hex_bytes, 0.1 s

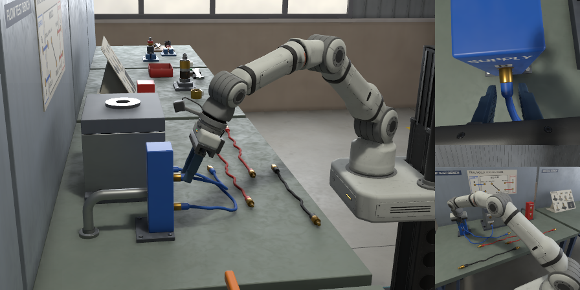R -65 489 1264, -41 91 -8, -17 1 99, 30. Camera 630, 0 31 95, 100 -1 0

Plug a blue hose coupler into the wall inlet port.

7E381C7897F4800819B91
